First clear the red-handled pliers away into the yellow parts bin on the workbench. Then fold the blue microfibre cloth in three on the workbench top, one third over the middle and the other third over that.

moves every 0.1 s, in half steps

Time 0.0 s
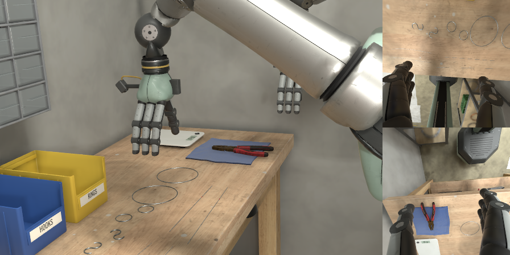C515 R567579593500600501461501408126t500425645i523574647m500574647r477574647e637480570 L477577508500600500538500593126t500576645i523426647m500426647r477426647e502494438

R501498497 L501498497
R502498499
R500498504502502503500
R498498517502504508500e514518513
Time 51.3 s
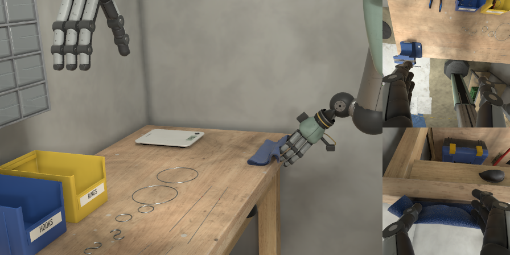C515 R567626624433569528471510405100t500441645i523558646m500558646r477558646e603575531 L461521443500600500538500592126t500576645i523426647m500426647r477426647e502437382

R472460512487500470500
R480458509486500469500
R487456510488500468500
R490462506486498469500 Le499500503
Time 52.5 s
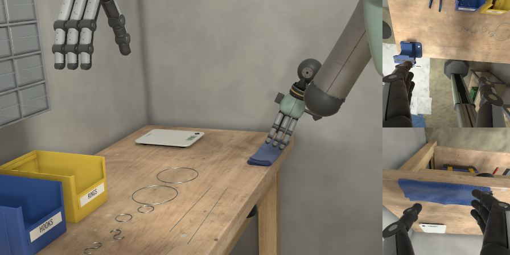C515 R562615626460590516474506404100t500441645i523558646m500558646r477558646e577565542 L461521443500600500538500592126t500576645i523426647m500426647r477426647e502437381

hold
hold
R498500501496500489500
R493506504490498476500e540516505
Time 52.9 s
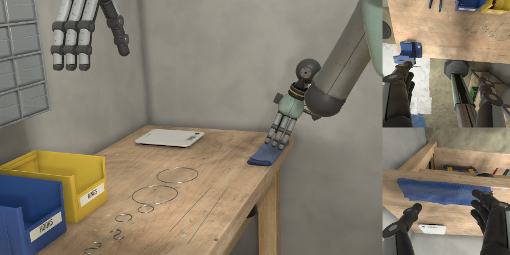C515 R561615626463592515475506403100t500441645i523558646m500558646r477558646e579566542 L461521443500600500538500592126t500576645i523426647m500426647r477426647e502437381

R490510503486496469500e544514511
R489512504487496466500e542506524
R489512504487496466500e537498536
R490512503488496468500
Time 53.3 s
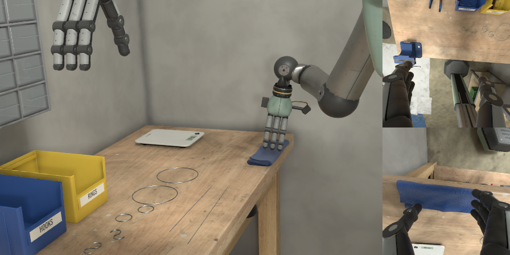C515 R559619627487599504479501402100t500441645i523558646m500558646r477558646e587567546 L461521443500600500538500592126t500576645i523426647m500426647r477426647e502437382

R493516504490498476500
R495524503493500481500
R492524502494500485500
R490522503496500489500
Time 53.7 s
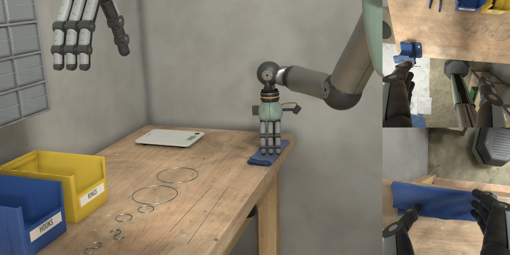C515 R558623628504600497479498402100t500441645i523558646m500558646r477558646e592564555 L461521443500600500538500592126t500576645i523426647m500426647r477426647e502437381

R481514507499500494500
R469504511
R461498513t500499500
R461498516r500499500
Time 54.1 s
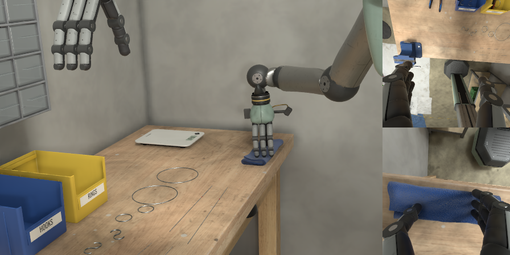C515 R551625631507600497479498402100t500441645i523558646m500558646r477559646e592560561 L461521443500600500538500592126t500576645i523426647m500426647r477426647e502437381

R474480511500500504500r500499500
R489452504502500508500t500499501r500499501
R499430498504500511500
R502416496507500512500
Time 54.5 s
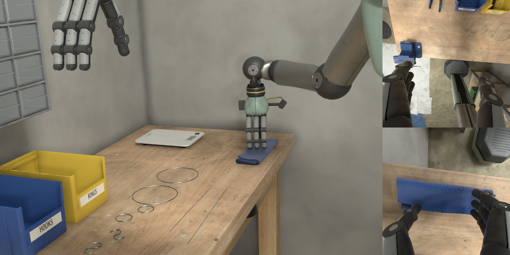C515 R547617633501600498479498402101t500439645i523558646m500558646r477558647e587560560 L461521443500600500538500592126t500576645i523426647m500426647r477426647e502437381

R504416495507500512500t500501500
R503424498504500511500
R503440498502500508500
R502456499503500505500
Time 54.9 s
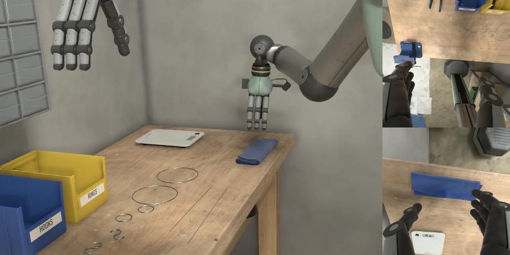C515 R548601632493600502479500402100t500440645i523558646m500558646r477558647e576559554 L461521443500600500538500592126t500576645i523426647m500426647r477426647e502437381

R502474499
hold
hold
R503498498
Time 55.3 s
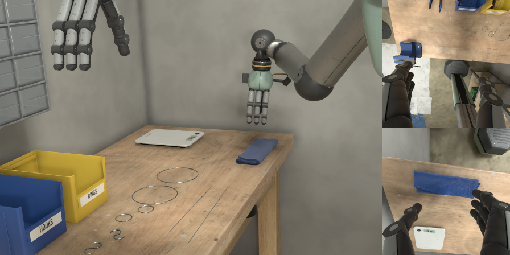C515 R548598632492600503479501402100t500441645i523558646m500558646r477558647e574558553 L461521443500600500538500592126t500576645i523426647m500426647r477426647e502437381

hold
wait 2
R503498501
hold
hold
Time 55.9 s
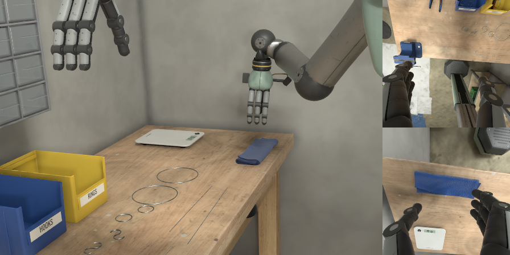C515 R548598633492600503479501402100t500441645i523558646m500558646r477558647e574558554 L461521443500600500538500592126t500576645i523426647m500426647r477426647e502437381

hold
R501498497
hold
hold
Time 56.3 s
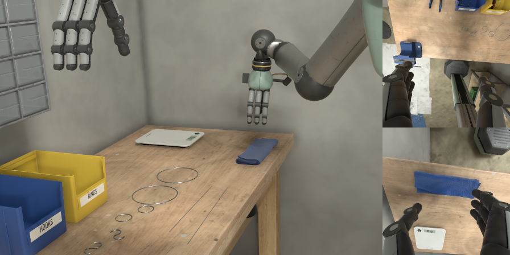C515 R548598633492600503479501402100t500441645i523558646m500558646r477558647e574558554 L461521443500600500538500592126t500576645i523426647m500426647r477426647e502437381

hold
hold
hold
